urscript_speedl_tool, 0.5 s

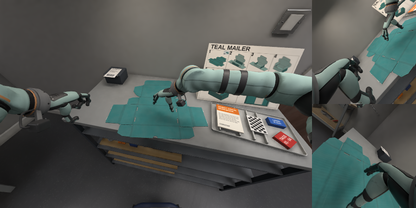R 35 366 345, 0 100 0, -84 0 54, 81, tips 13 -10 103, 18 89 104, 3 90 105. L -249 277 231, 3 99 13, -25 14 -96, 28, tips 13 -11 90, 13 -68 91, 5 -37 62. Base. Head 0 31. Camera 1269, 0 71 70, 100 0 0

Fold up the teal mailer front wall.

speedl(in_tool([0.000, 0.000, 0.000, 0.00, 0.00, 0.00]), a=5) # right
rq_move(0) # right
set_thumb([0.000, 0.000, 0.000]) # right
set_index([0.000, 0.000, 0.000]) # right
set_middle([0.000, 0.000, 0.000]) # right
speedl(in_tool([-0.033, -0.003, 0.069, 0.12, 0.06, 0.04]), a=5) # left
rq_move(165) # left
set_thumb([0.000, 0.000, 0.000]) # left
set_index([0.000, 0.000, 0.000]) # left
set_middle([0.000, 0.000, 0.000]) # left
set_base([0.000, 0.000, 0.000])
set_head([0.00, 0.00])
